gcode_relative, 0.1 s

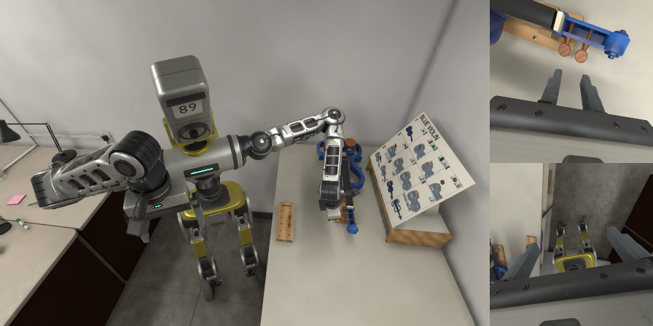R 397 -73 495, 0 0 -100, 0 -100 0, 110. L 234 463 113, -17 32 -93, 92 -29 -26, 31. Base. Camera 732 42 931, -74 13 -66, 25 96 -9

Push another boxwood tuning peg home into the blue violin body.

T2 G91 G1 X-3.6 Y-6.0 Z0.3 A-4.9 B2.1 C-6.9 S30.9
